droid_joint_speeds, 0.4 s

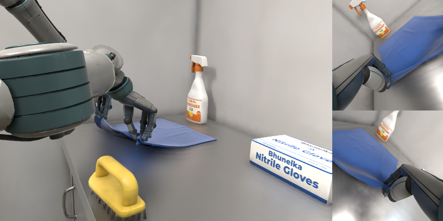R joints 99 2 89 79 40 88 -139, 556 177 53, 0 1 -100, 97 26 0, 1, tips 17 42 122, 21 61 123, 3 55 124, -12 52 120, -27 54 107. L joints 159 -3 -38 118 79 -29 -68, 488 424 53, -1 0 -100, -96 -27 1, 0, tips 16 -44 120, 21 -58 122, 5 -55 122, -12 -53 120, -27 -54 107. Torso joints 735. Camera 378 -497 276, 35 91 -21, 94 -35 3

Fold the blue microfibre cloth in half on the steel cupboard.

[0.32, 0.00, 0.16, -0.05, 0.22, 0.26, -0.25, 1.00, 0.000, 0.000, 0.000, 0.000, 0.000, 0.000, 0.000, 0.000, 0.000, 0.000, 0.000, 0.000, 0.000, 0.000, 0.000, 0.19, -0.39, -0.26, -0.10, -0.31, -0.60, 0.74, 1.00, 0.000, 0.000, 0.000, 0.000, 0.000, 0.000, 0.000, 0.000, 0.000, 0.000, 0.002, 0.000, 0.000, 0.000, 0.000, -0.002]
